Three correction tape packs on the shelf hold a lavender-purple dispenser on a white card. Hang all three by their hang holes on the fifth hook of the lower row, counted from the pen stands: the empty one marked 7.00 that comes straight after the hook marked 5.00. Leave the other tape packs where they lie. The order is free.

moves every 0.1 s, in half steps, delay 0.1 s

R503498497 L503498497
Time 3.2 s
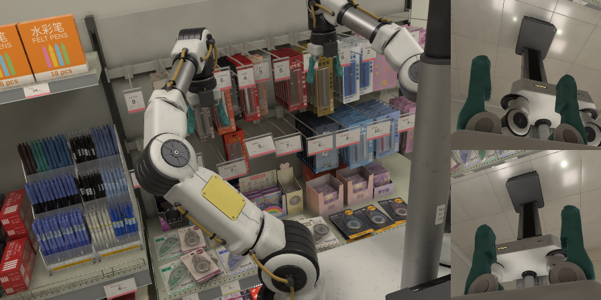C527 R558589509500600500596500527072e599577452 L480596463500600500596500527072e467580394

R518500494
R542504490
R568508486
R589510482
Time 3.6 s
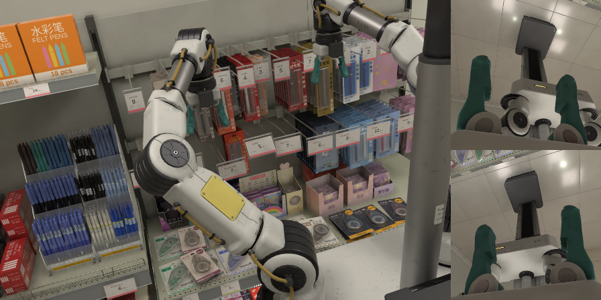C527 R563590508500600500596500527072e603575451 L479596463500600500596500527072e467580394

R600512480
R602512479
R602512481e566498461
R602512481e565504465
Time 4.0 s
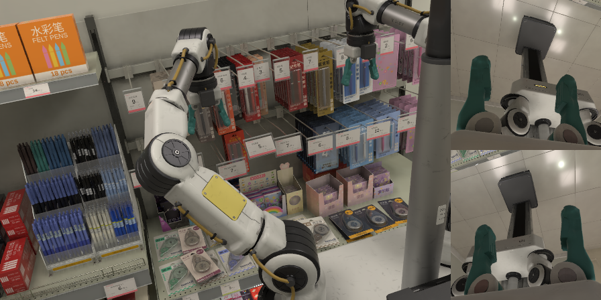C527 R581593505500600500596500527072e618571441 L480596463500600500596500527072e467580394

R591512484
R574510484
R549504488
R520500493
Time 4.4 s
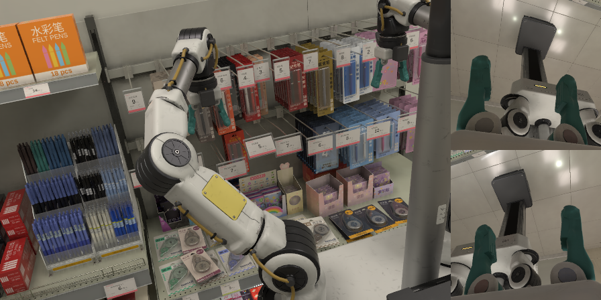C527 R601596501500600500596500527072e629572433 L480596463500600500596500527072e467580394

hold
hold
R500498498
hold
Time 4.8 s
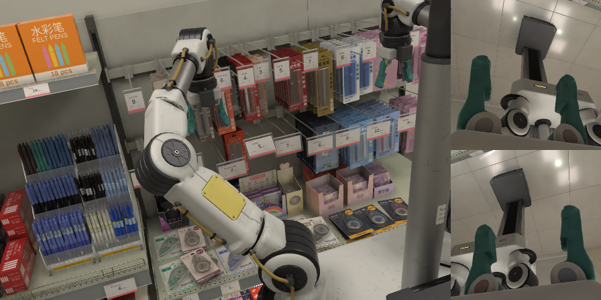C527 R602596501500600500596500527072e630572432 L480596463500600500596500527072e467579394

L501498496
R503496495
hold
R501498496
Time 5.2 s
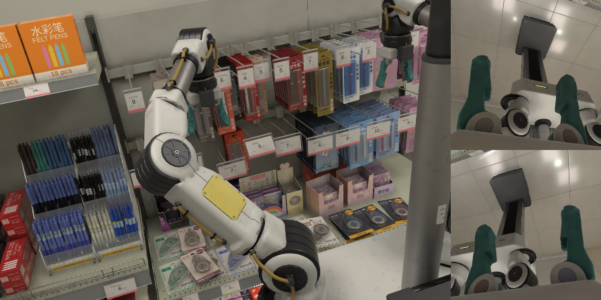C527 R603595501500600500596500527072e630572432 L480596463500600500596500527072e467580394

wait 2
R501498496 L500500498
L504506507503502505500
L515522531511508515500e500506516
L531540564523516531500e498510531
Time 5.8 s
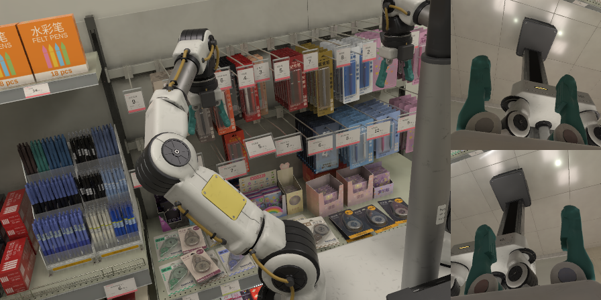C527 R603595501500600500596500527072e630572432 L480597465497600501596502526072e467580394

L555552593537530542500e499514543
L585554611550546548500e504516550
L620544611560560546500e506520555
L651528595564570539500e509520554
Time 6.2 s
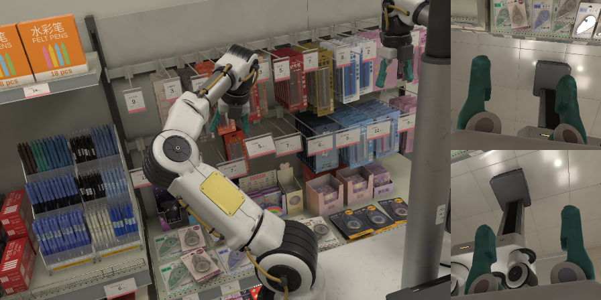C527 R602595501500600500596500527072e630572432 L490607482475593525597523510072e467582403

L665516563559572528500e510518548
L651508533547564516500e509516537
L605502510533546508500e504514524
L552500499517524504500
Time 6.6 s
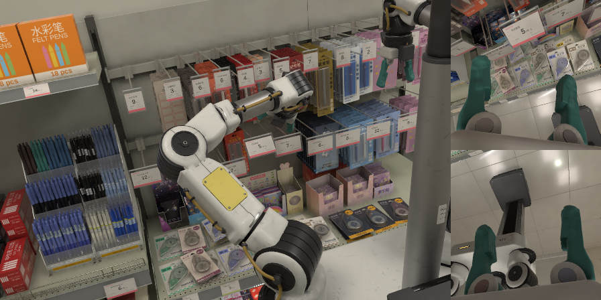C527 R603595501500600500596500527072e630572432 L525612498482566573585548477072e470585413

hold
hold
L499498498500502498500
hold
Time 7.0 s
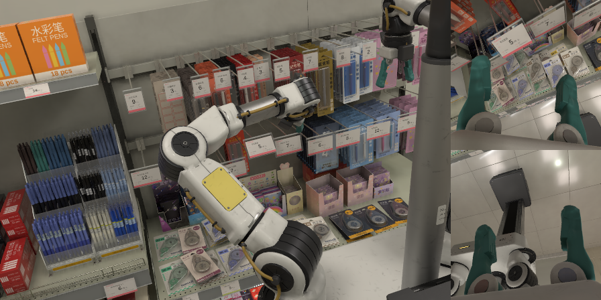C527 R603595501500600500596500527072e630572432 L528612498486563577583550475072e470586414

R501502496 L500502498
R499510496e498508500 L499510498e500512502
R499518496e498520500 L499518496e500522502
R499528498e498532501 L499528496e500534500
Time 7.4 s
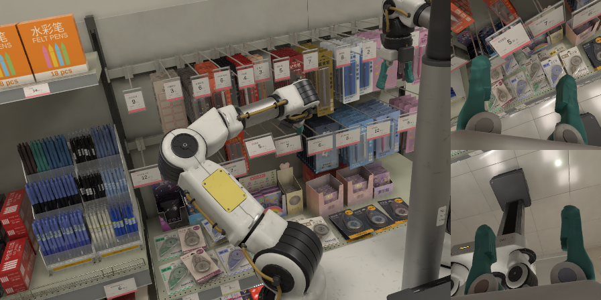C527 R603596501500600500596500527072e631573432 L528613498487563577583549474072e470587415

R499536498e500540502 L499538498e502540500
R499546496e502544500 L499546498e500544502
R501552496e504544499 L499550498e500544502
R501548496e502542499 L501548496e500542502
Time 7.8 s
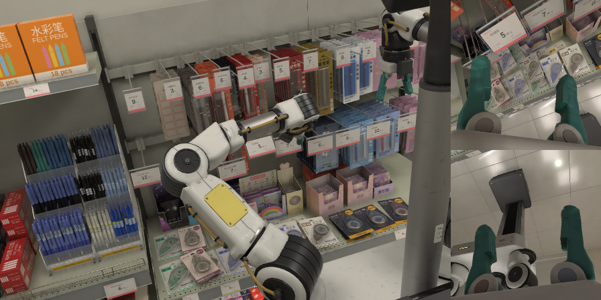C527 R603606501500600500596500527072e631580432 L528622498487563577583549474072e470595415

R499542498e500542500 L501542496e502542500
R499540498e500544502 L499540496e502542500
R499536496e500542502 L499538498e500542500
R499538496e500542500 L499540498e500542502
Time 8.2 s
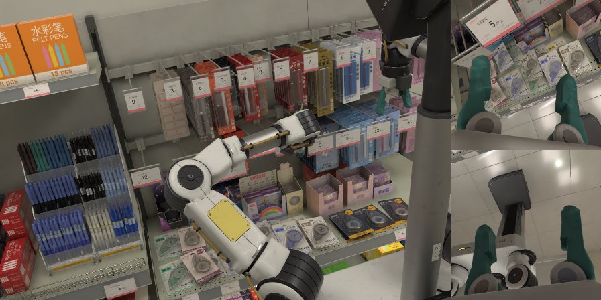C527 R603616501500600500596500527072e631589432 L528632498487563577583549474072e470604415

R499538498e500542502 L499538498e502542500
R499542498e500542502 L499540496e500542500
R499540496e500542500 L501538496e502542500
R499542496e500544500 L501542496e501544502
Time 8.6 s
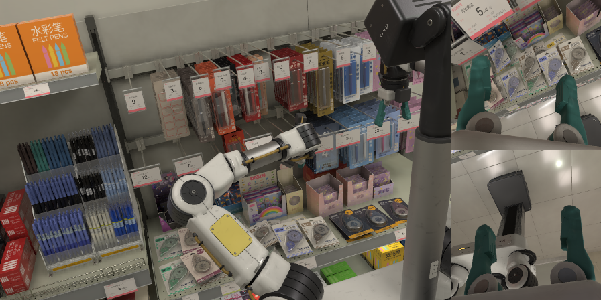C527 R603624501500600500596500527072e631598432 L528641498487563577583549474072e470613415

R499538498e500544502 L499540498e502544500
R499540498e500542502 L499540498e500542500
R499540498e500542500 L499540498e500542500
R501538496e500540500 L499538498e500542500
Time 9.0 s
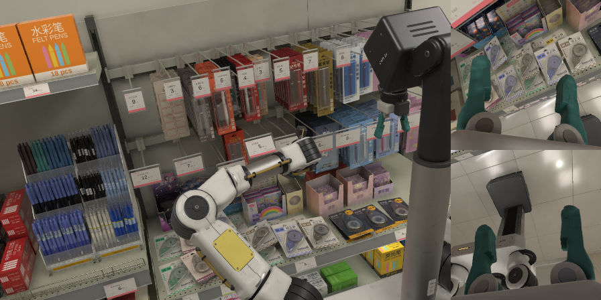C527 R603633501500600500596500527072e631607432 L528650498487563577583549474072e470622415

R501538496e500542500 L499540498e500542500
R499540496e500544502 L499540496e502544500
R499540498e500544502 L501540496e502544500
R499540498e500544502 L500540498e501544502
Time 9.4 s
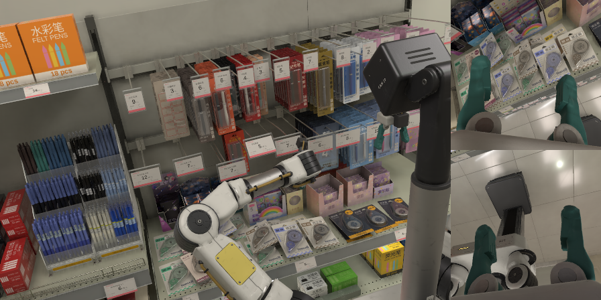C527 R603641501500600500596500527072e631616432 L528657498487563577583549474072e470630415

R499540498e500542500 L499540498e500542502
R499538498e500540500 L499538498e500540500
R499538496e500540500 L499538498e500540500
R499534496e498540501 L499534498e502540500
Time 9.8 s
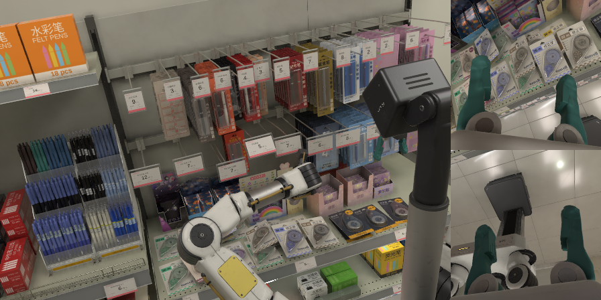C527 R603651501500600500596500527072e631625432 L528667498487563577583549474072e470639415

R500526498e495538503 L499526496e502538500
R500514498e495526503 L501514496e502526500
hold
R499500496 L499500498
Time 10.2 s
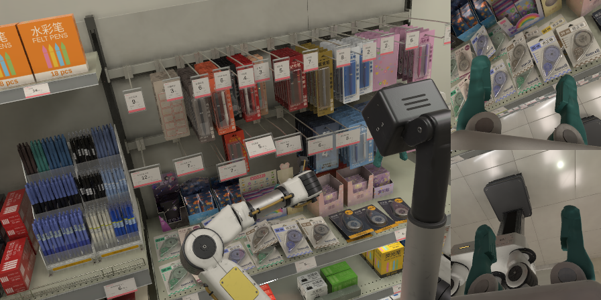C527 R603655501500600500596500527072e630632432 L528672498487563577583549474072e470647415

hold
hold
L498500501502500500500
L493498519510500502500
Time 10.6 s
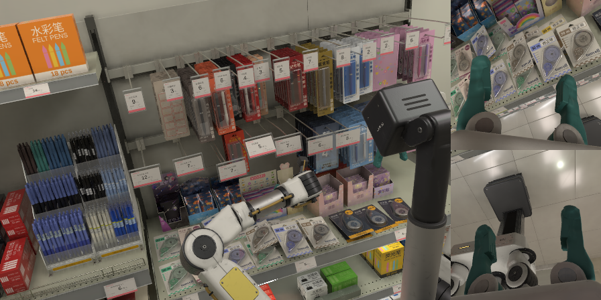C527 R603656501500600500596500527072e630632432 L528672498487563577583549474072e470647415

L488496540517500504500
L480496563527500507500
L476496576532500510500
L475494582536500511500
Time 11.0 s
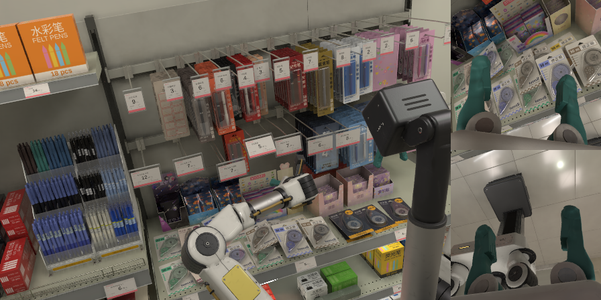C527 R603656501500600500596500527072e630632432 L526672506485553583581555480072e471647416

L475494580537500509500e507520529
L478494569533500508500e503524528
L483496551525502506500e502522523
L491496527515502504500
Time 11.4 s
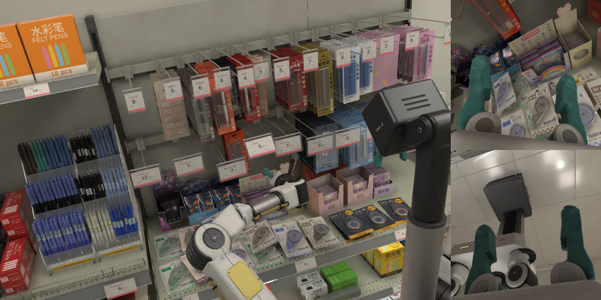C527 R603656501500600500596500527072e630632432 L520671525481529594577564496072e473650422

L496496507
hold
hold
hold
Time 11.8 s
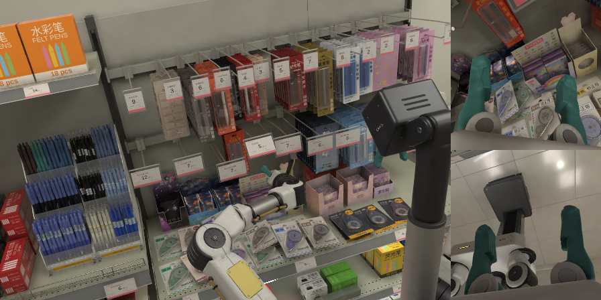C527 R603656501500600500596500527072e630632432 L520671527481525595576565498072e473651423

hold
L499498498
L497496495
hold
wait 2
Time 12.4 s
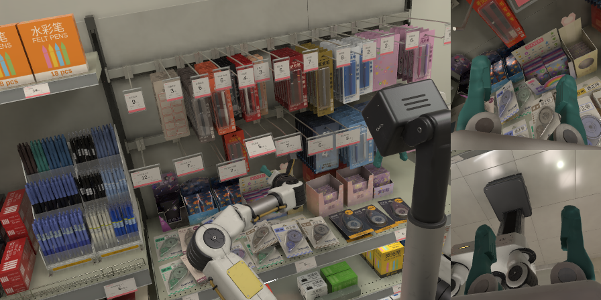C527 R603656501500600500596500527072e630632432 L519670527481524595576565498072e473651423

L510500501502496492500
L522500502504492483500
L534500503505486474500
L542500505506484470500
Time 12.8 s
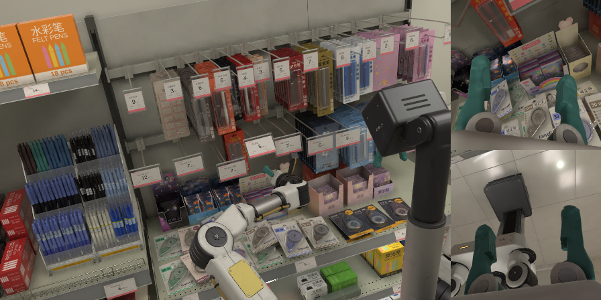C527 R603656501500600500596500527072e630632432 L521671528480524595580560501072e474652425

L544502505506484469500
L544502505506484469500e535522540
L544502507506484469500e538524539
L544500507506484469500e541520535
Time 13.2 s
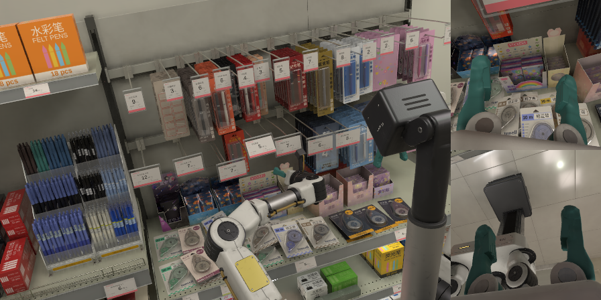C527 R603656501500600500596500527072e630632432 L531671529475526593590541513072e481655433

L542500505506484469500e542518531
L545500503506484469500
L544502505506484469500
L542502505506486469500
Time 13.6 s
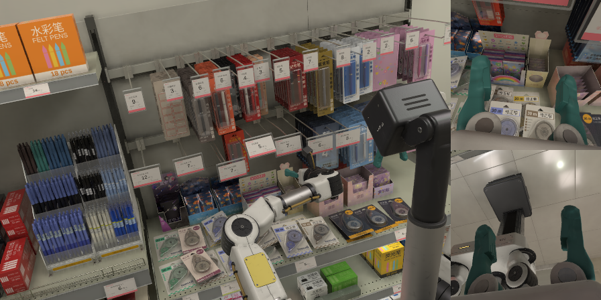C527 R603656501500600500596500527072e630632432 L541672531469529591595515527072e490659440

L536502503505488472500
L529500501504490478500
L515498500503494488500
hold
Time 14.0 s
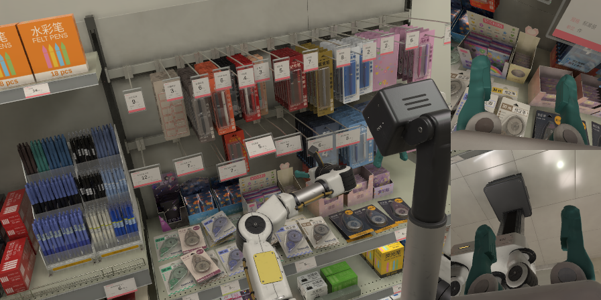C527 R603656501500600500596500527072e630632432 L549673533467532589593497536072e499662444

hold
hold
hold
L494514490492504500500
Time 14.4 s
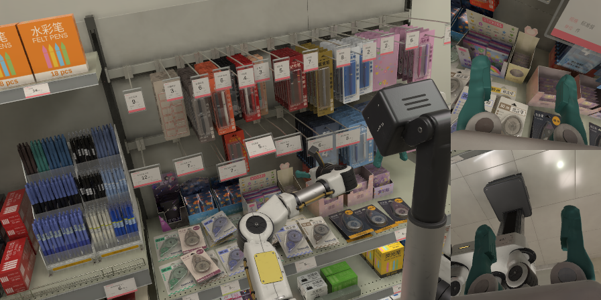C527 R603656501500600500596500527072e630632432 L549672533467532589593497536072e500662444

L488532482483508502500
L482548475475512502500e466512495
L479556470468512502500e462518494
L477560467467514502500e462520494
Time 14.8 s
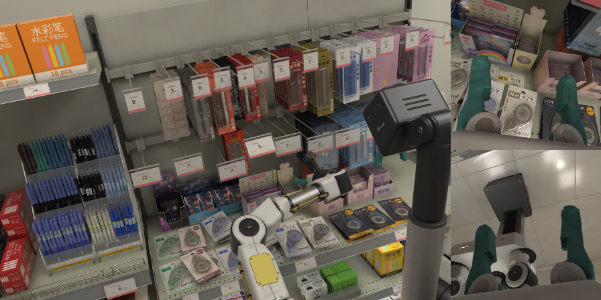C527 R603656501500600500596500527072e630632432 L547679530471541586595501531072e495663443

L477564467466514504500e463518492
L477562467466514504500e469518494
L478564465464514503500e472520495
L480562466465514501500e473520493
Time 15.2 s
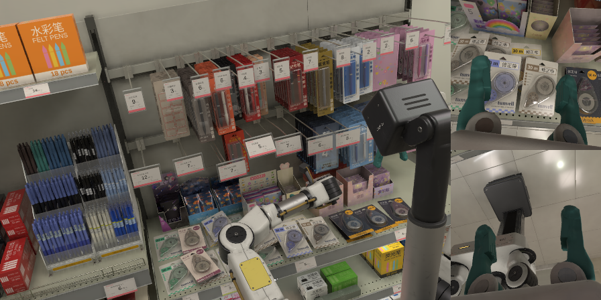C527 R603656501500600500596500527072e630632432 L543692524478560577597510520072e487667442

L480562466467514502500e475522494
L478562465467514502500e477524494
L478562465466514504500e479524495
L478562465464514503500e486524498
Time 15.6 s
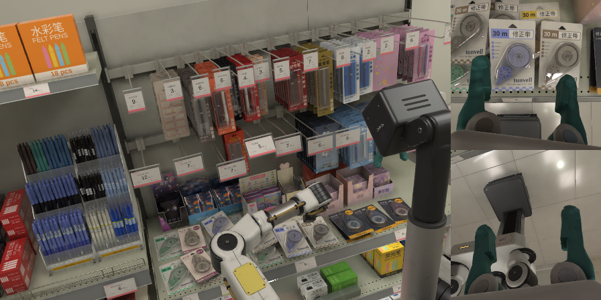C527 R603656501500600500596500527072e630632432 L538707516485579560599515505072e481671440

L480560466467514502500e488524499
L481550470471510501500e488520497
L484538475479508503500e496516501
L491520485487506501500
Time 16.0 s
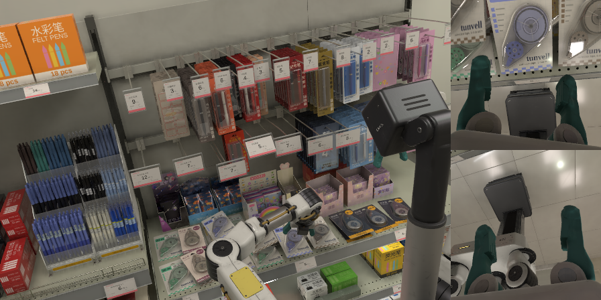C527 R603656501500600500596500527072e630632432 L534718510488589544598516494072e478676439

L498506493
hold
hold
L499508518
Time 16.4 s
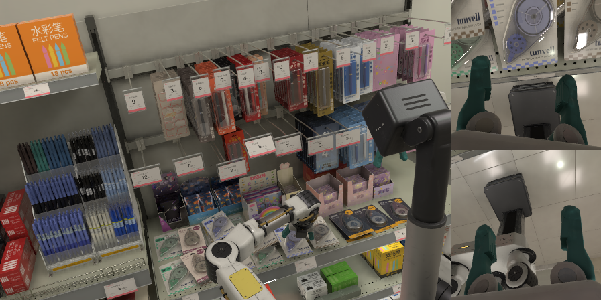C527 R603656501500600500596500527072e630632432 L533721509489591539598516490072e477677439

L498518539502498500500
L499528560504498501500
L499534568
L498532555504500501500
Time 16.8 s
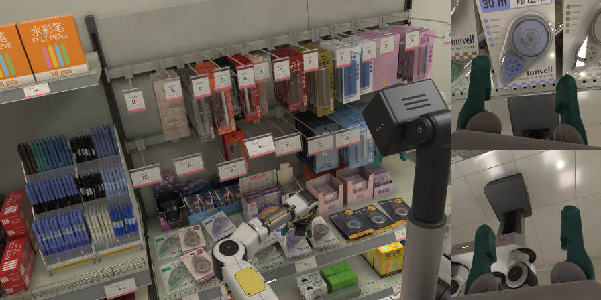C527 R603656501500600500596500527072e630632432 L533726518488591540598517491072e482679442

L495528534
L496524517
L494524509
L497520505
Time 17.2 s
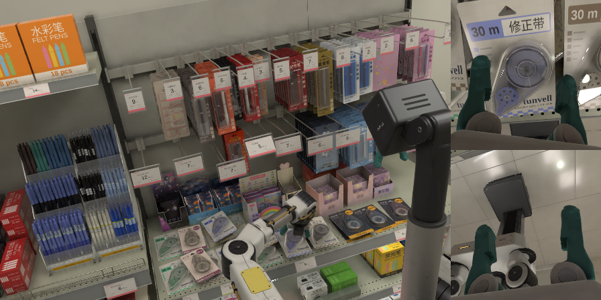C527 R603656501500600500596500527072e630632432 L533732525488591541598517491072e487682445

L497516503
L498508501
hold
hold
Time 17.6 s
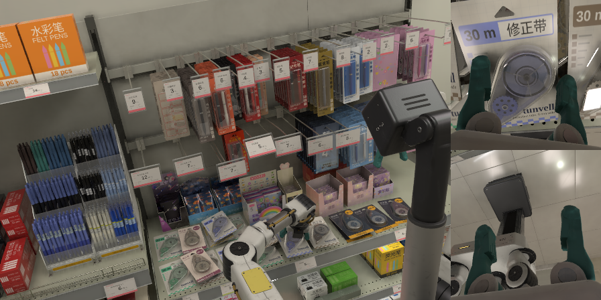C527 R603656501500600500596500527072e630632432 L532735526488590541598517491072e487684445

L499498498
L499498498500500500468
hold
hold
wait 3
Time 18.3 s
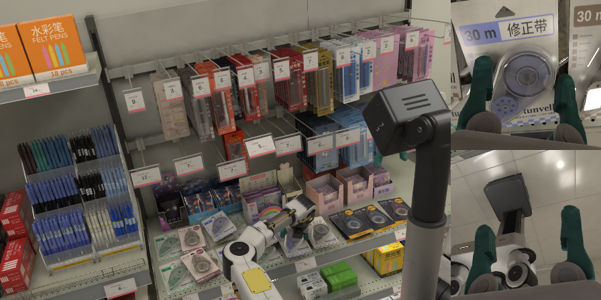C527 R603656501500600500596500527072e630632432 L532735526488590541598517491059e487684445

hold
hold
L501488496
L501478494502500500500e498500500
L502464490504500501500
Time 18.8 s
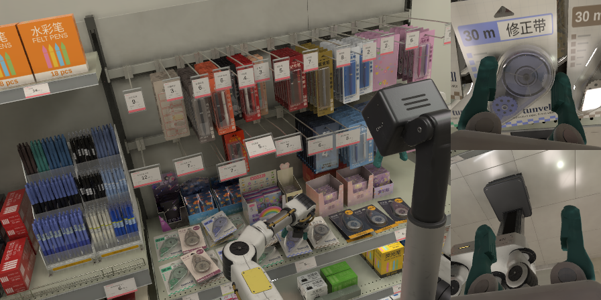C527 R603656501500600500596500527072e630632432 L532735526488590541598517491058e487684445

L502456486506500501500
L502444484508500502500
L500442484510500502500
L501460488
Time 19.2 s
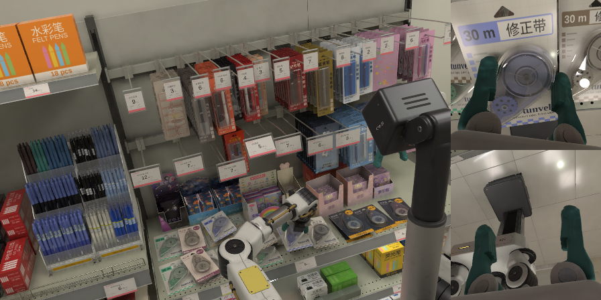C527 R603656501500600500596500527072e630632432 L533724524487588546598519492058e485680444

hold
hold
hold
L500486502510500502500
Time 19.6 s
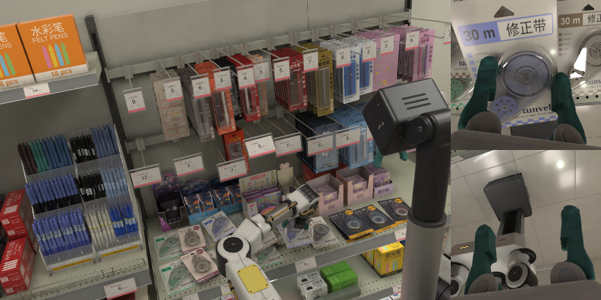C527 R603656501500600500596500527072e630632432 L533721523486587547598520492058e484678443

L500474506520500503500
L503462513530502504500
L504454516536502505500
L506450516538502506500e490488491
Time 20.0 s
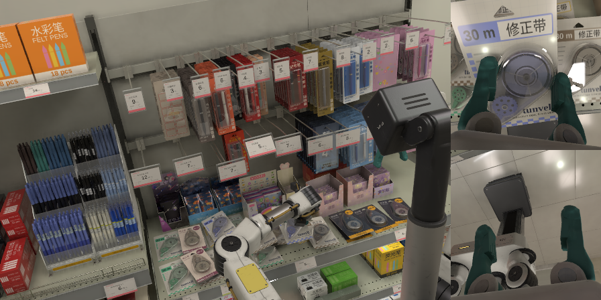C527 R603656501500600500596500527072e630632432 L534717525485581557597522495058e483676442

L504450516540504506500e493490494
L504450516539504508500e495490495
L506450516539502508500
L504450516538502506500
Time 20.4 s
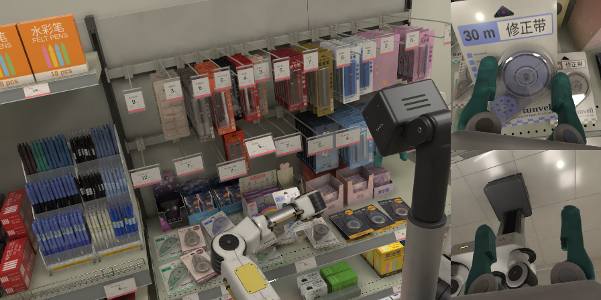C527 R603656501500600500596500527072e630632432 L535705529482558580596529500058e481673441

L504448516538502506500
L504444516539502508500
L504442517539502508500e504496501
L502438517539502510500e507498504
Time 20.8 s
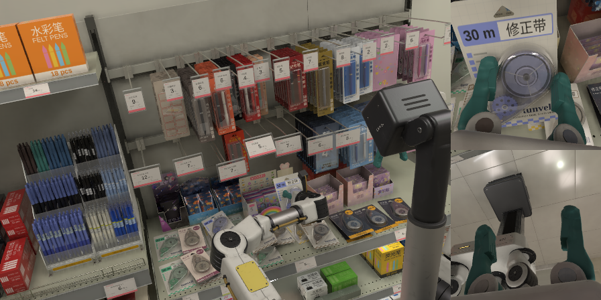C527 R603656501500600500596500527072e630632432 L536694533481533592594533508058e482670440

L502436517539500510500
L500432516535500509500
L500432515529500507500
L498436510521500507500
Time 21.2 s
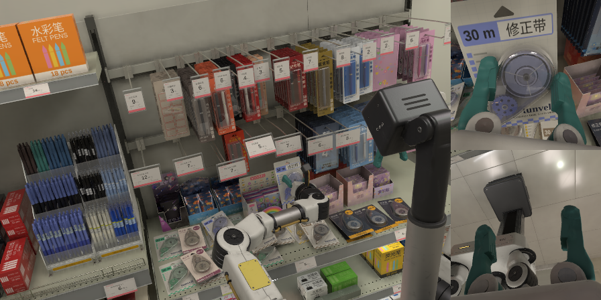C527 R603656501500600500596500527072e630632432 L537681538480508598592536516058e484668440

L497444505512500503500e504490499
L498454501506500501500
L498464501504500501500
L498478500
